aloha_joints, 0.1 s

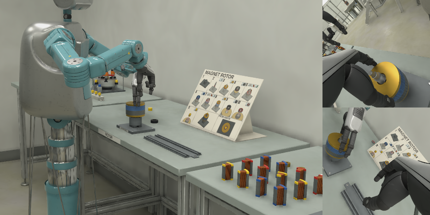R joints 48 66 -38 125 80 -69 0, 411 -230 213, 0 0 -100, 64 77 0, 29, tips 15 16 124, 15 77 126, 7 43 74. L joints 57 24 -65 112 69 -73 -13, 364 -17 134, -1 1 -100, -3 100 1, 96, tips 17 1 124, 22 -101 125, 4 -121 122. Torso joints 370. Base. Camera 430 -2204 551, 2 98 -20, 100 -2 1
[1.001, 0.418, -1.127, 1.948, 1.204, -1.272, -0.231, 1.00, 0.017, 0.001, 0.124, 0.022, -0.101, 0.125, 0.004, -0.121, 0.122, 0.841, 1.148, -0.664, 2.190, 1.405, -1.211, -0.006, 0.31, 0.015, 0.016, 0.124, 0.015, 0.077, 0.126, 0.007, 0.043, 0.074, 0.370, 0.000, 0.000, 0.000]

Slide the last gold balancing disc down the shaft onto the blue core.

[1.003, 0.418, -1.126, 1.949, 1.206, -1.275, -0.229, 1.00, 0.017, 0.002, 0.124, 0.022, -0.104, 0.125, 0.004, -0.122, 0.122, 0.841, 1.148, -0.664, 2.190, 1.405, -1.211, -0.006, 0.31, 0.015, 0.016, 0.125, 0.015, 0.077, 0.126, 0.006, 0.044, 0.073, 0.370, 0.000, 0.000, 0.000]
